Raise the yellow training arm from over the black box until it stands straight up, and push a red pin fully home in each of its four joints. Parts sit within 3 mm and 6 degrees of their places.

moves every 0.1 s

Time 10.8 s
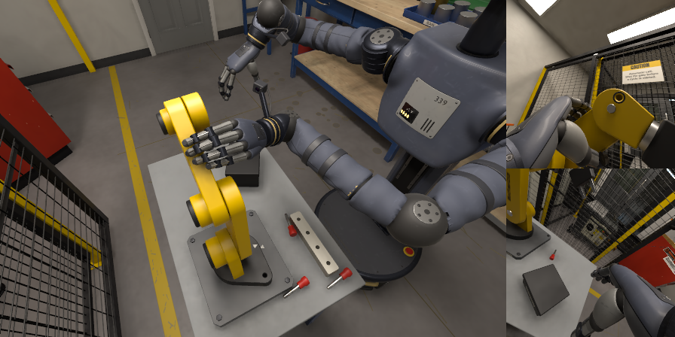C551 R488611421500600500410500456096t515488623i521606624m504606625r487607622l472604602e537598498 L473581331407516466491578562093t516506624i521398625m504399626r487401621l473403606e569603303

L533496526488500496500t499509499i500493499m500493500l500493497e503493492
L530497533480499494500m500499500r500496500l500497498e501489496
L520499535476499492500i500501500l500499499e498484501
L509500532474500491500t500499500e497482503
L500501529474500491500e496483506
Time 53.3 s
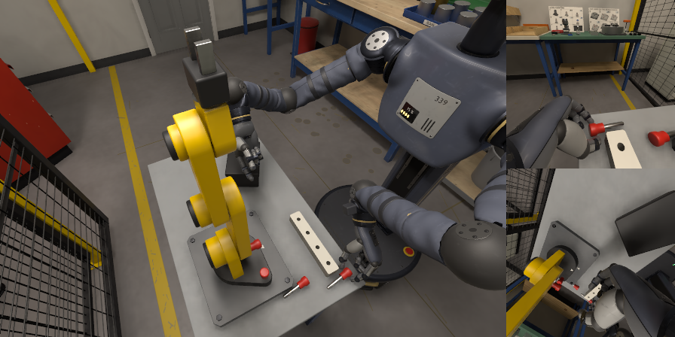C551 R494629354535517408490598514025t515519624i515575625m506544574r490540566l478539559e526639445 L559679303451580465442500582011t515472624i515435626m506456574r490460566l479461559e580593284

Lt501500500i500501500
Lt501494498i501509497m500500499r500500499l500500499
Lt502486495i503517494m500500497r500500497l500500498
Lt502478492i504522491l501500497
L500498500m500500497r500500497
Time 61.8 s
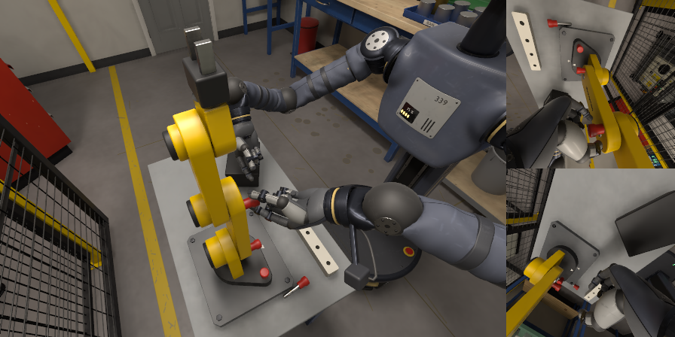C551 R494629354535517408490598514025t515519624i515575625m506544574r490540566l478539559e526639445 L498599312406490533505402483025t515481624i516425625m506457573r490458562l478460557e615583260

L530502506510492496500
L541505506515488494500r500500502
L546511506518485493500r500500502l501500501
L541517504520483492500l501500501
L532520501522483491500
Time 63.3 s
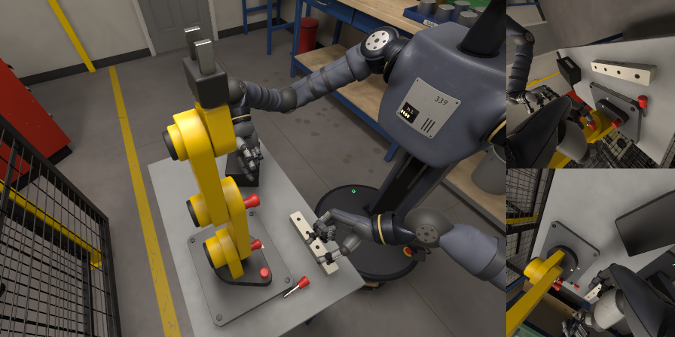C551 R494629354535517408490598514025t515519624i515575625m506544574r490540566l478539559e526639445 L531643304422547460527468409025t515481624i515425625m507457574r490460566l479461559e637602255

L498537489521483491500
L498538488521483492500
L497537488520484493500
L495534491518486493500
L496529494515488494500
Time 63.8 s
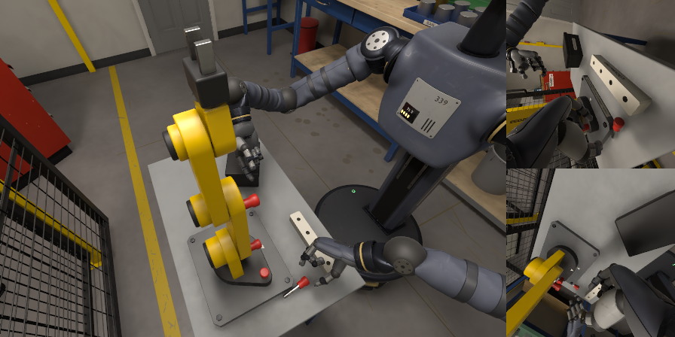C551 R494629354535517408490598514025t515519624i515575625m506544574r490540566l478539559e526639445 L530664299443573462551495414025t515481624i515425625m507457574r490460566l479461559e636611257

L497522497511491495500
L499512499506495497500
L500504500
hold
L500499500500500501500
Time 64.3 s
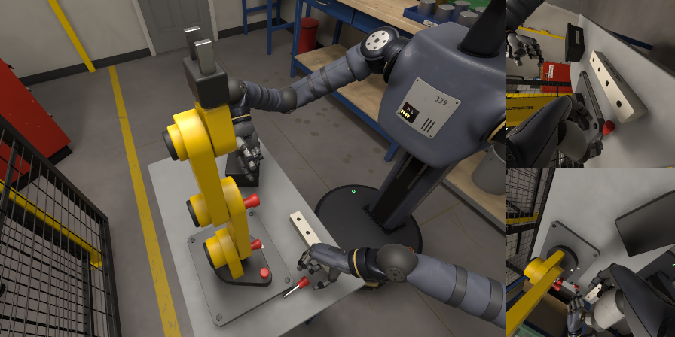C551 R494629354535517408490598514025t515519624i515575625m506544574r490540566l478539559e526639445 L530669298449578464557500418025t515481624i515425625m507457574r490460566l479461559e635614258

hold
hold
L499507500500501499500
L498515499500502499500
L499518499500503500500
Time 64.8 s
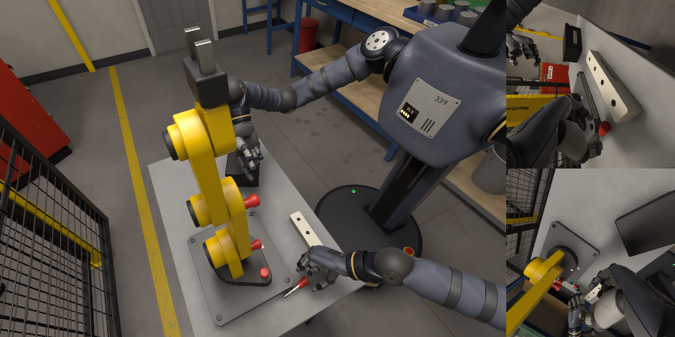C551 R494629354535517408490598514025t515519624i515575625m506544574r490540566l478539559e526639445 L529672298448578465555500417025t515481624i515425625m507457574r490460566l479461559e634615258

L499518500
L500515501500501500500
L500512500
hold
L500502500
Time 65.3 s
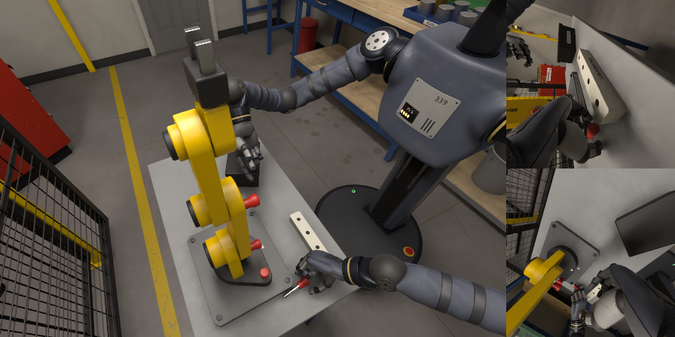C551 R494629354535517408490598514025t515519624i515575625m506544574r490540566l478539559e526639445 L529679298447578466554500416025t515481624i515425625m507457574r490460566l479461559e634617259

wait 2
Lt500492500i500508500
Lt500489500i500512500
Lt500489500i500512500
Lt500490500i500508500
Lt500498500i500502499
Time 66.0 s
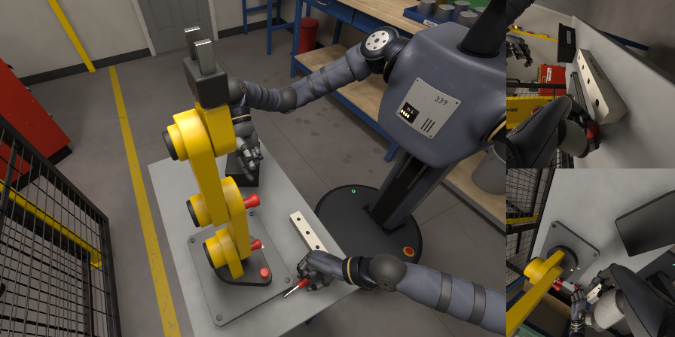C551 R494629354535517408490598514025t515519624i515575625m506544574r490540566l478539559e526639445 L529679298447578466554500416010t515471624i515435626m507457574r490460566l479461559e634617259

Lt501497499i501507498r500500499
Lt501492497i502513496m500500497r500500497l500500498
Lt501486495i502516495
L500498500m500500497r500500497l501500497
L500494500t501484495i502515495m500500497r500500497
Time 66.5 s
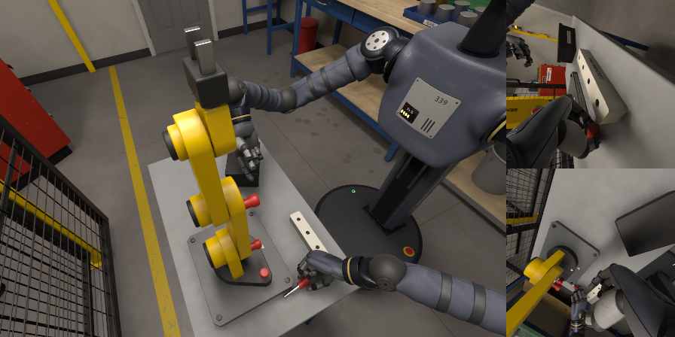C551 R494629354535517408490598514025t515519624i515575625m506544574r490540566l478539559e526639445 L529679298447578466554500416009t515471624i515438625m507457571r490460563l479460557e634617259

L500490501m500500497l501499498
L500486501m500500497r500500497l500500498
L501488500m500500497l500500498
L501494500m500500497r500499497l500500498
hold
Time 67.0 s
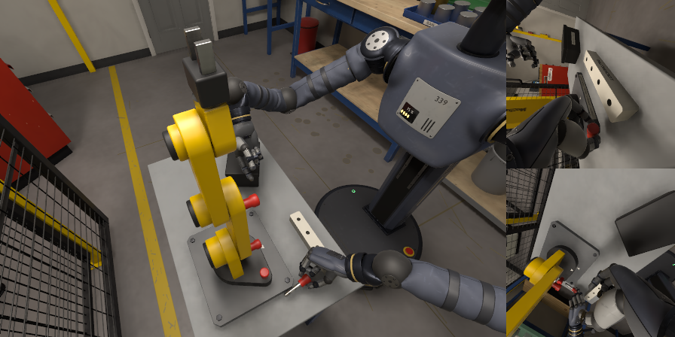C551 R494629354535517408490598514025t515519624i515575625m506544574r490540566l478539559e526639445 L529673298447578466554500416009t515471624i515438625m507457566r490460559l479460554e634615258

Lm500500497r500499498l500499498
hold
L499491501502500501500m500499498r500499498
L498475503505500504500
L497459506508500506500m499499499l500499499
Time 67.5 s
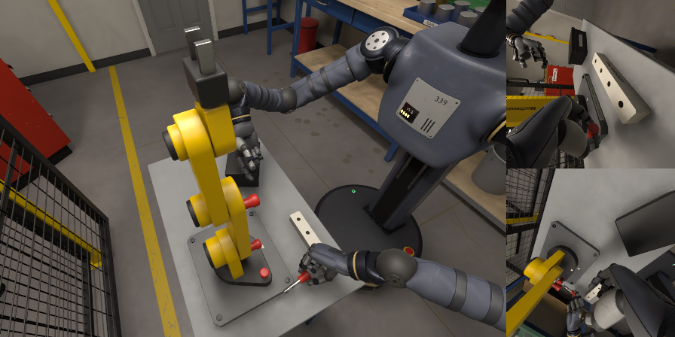C551 R494629354535517408490598514025t515519624i515575625m506544574r490540566l478539559e526639445 L528666299445578470554506416009t515471624i515438625m507456563r490458556l478459552e635613258

L497448509510500507500
L497442511510501508500r499499499e509480495
L497441511511501509500e508481496
L496442511511500509500e507485497
L496443511511500509500
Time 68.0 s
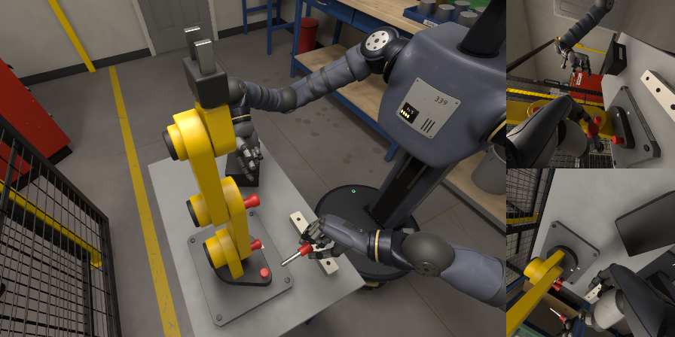C551 R494629354535517408490598514025t515519624i515575625m506544574r490540566l478539559e526639445 L526634306433573486550531419009t515471624i515438625m506455563r489457556l478458551e640604255

L495443511511500509500
L495443510511500508500
L494443510511501508500
L493442510511501509500
L493442511512500509500
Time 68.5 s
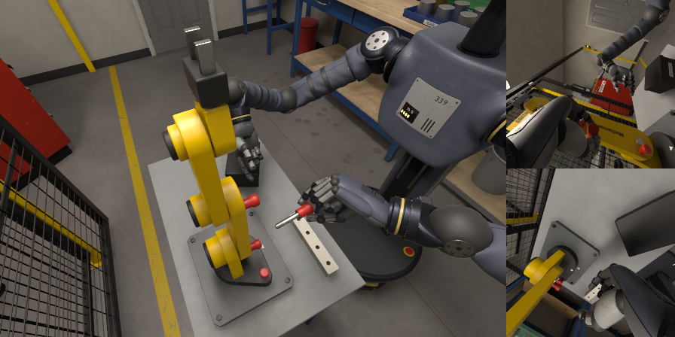C551 R494629354535517408490598514025t515519624i515575625m506544574r490540566l478539559e526639445 L523602312422563501543555429009t515471624i515438625m506455563r489457556l478458551e638599255

L493442513512500509500e488491500
L492442513512501510500
L492441511512501510500
L491443510512500510500
L489446510512500510500
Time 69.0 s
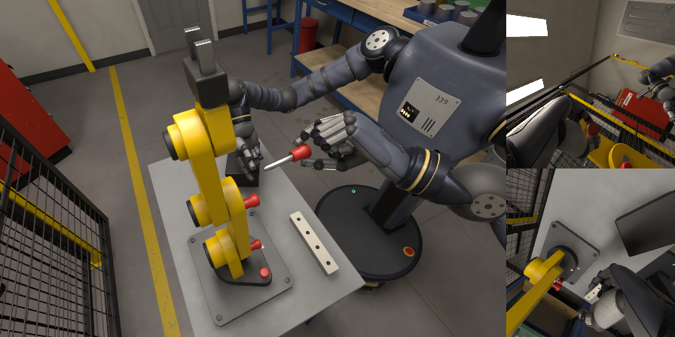C551 R494629354535517408490598514025t515519624i515575625m506544574r490540566l478539559e526638445 L518573318413548514532575442009t515471624i515438625m506455563r489457556l478458551e629596256

L487453507512500509500
R500500500 L486463502511500509500
L487477499508500507500
L490491497
L494498497
